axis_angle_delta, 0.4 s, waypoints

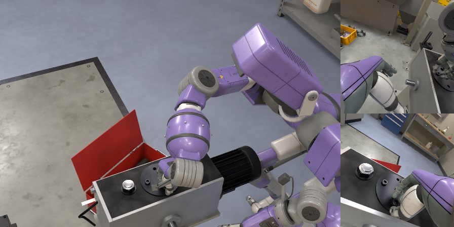R 611 -2 641, 0 0 -100, -16 -99 -1, 18, tips 16 30 124, 24 65 125, 6 63 124, -10 41 61. L 489 178 676, 7 -74 -67, -91 -33 27, 96, tips 15 12 123, 21 -106 124, 4 -106 125, -13 -107 122. Camera 959 648 1690, -33 -62 -71, -90 43 4

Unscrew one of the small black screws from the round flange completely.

right position: 0.0 0.0 -0.1; rotation: -0.03 -0.02 1.00 1.9; gripper: 1.1; thumb: -0.1 0.3 0.0; index: -0.1 -0.5 0.0; middle: 0.1 -0.3 0.1; ring: 0.0 -0.1 0.5
left position: 0.0 0.0 0.0; rotation: -0.27 -0.96 -0.02 0.1
